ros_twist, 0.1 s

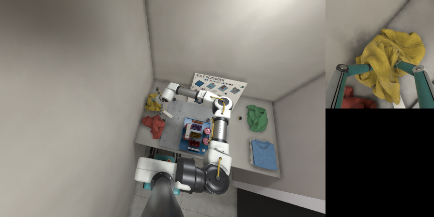R 554 165 866, 23 40 -89, 16 -92 -37, 79, tips 0 -4 198, 9 10 200, -105 61 188. Base. Camera 46 5 1915, 40 7 -92, 16 -99 0

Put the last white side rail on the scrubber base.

twist: {linear: {x: 0.008, y: 0.018, z: -0.026}, angular: {x: 0.00, y: 0.27, z: -0.50}}
gripper: {position: 0.064}
thumb: {thumb_x: 0.000, thumb_y: 0.000, thumb_z: 0.000}
index: {index_x: 0.000, index_y: 0.000, index_z: 0.000}
middle: {middle_x: 0.000, middle_y: 0.000, middle_z: 0.000}
cmd_vel: {linear: {x: 0.000, y: 0.000}, angular: {z: 0.00}}
